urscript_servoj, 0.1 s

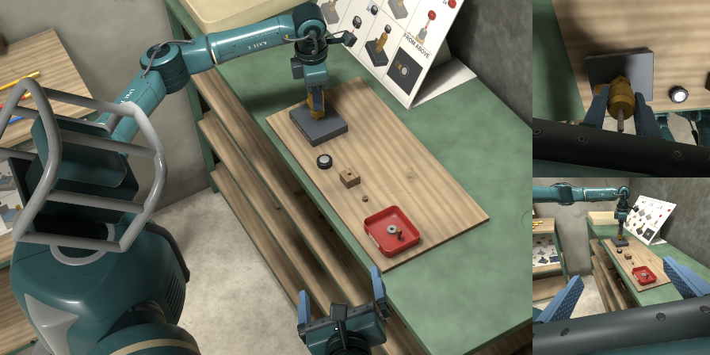R joints 20 29 15 129 -79 85 -43, 379 -161 1111, 29 94 -20, 93 -22 30, 110. L joints 83 51 -75 63 -98 97 -1, 556 419 946, -1 0 -100, -20 -98 0, 33. Torso joints 368. Base. Camera 132 -912 2277, 14 65 -75, 94 -33 -11
servoj([0.3543, 0.5086, 0.2636, 2.2588, -1.3755, 1.4821, -0.7421]) # right
rq_move(0) # right
servoj([1.4506, 0.8839, -1.3085, 1.0929, -1.7160, 1.6909, -0.0118]) # left
rq_move(179) # left
set_torso([0.368])
set_base([0.000, 0.000, 0.0000])

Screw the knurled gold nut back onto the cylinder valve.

servoj([1.4558, 0.8880, -1.3185, 1.0949, -1.7128, 1.6875, -0.4489]) # left
rq_move(254) # left
set_base([0.000, 0.000, -0.0001])
